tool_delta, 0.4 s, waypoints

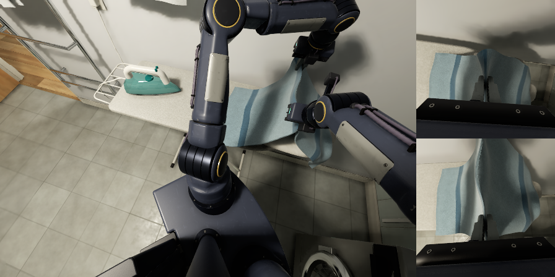R 287 465 303, 13 86 49, 97 -1 -25, 5. L 352 463 535, 8 97 25, 97 -1 -25, 6. Camera 1583, 0 90 44, 100 0 0

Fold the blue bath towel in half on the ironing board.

R540483437503500492495 L518464430501500492501
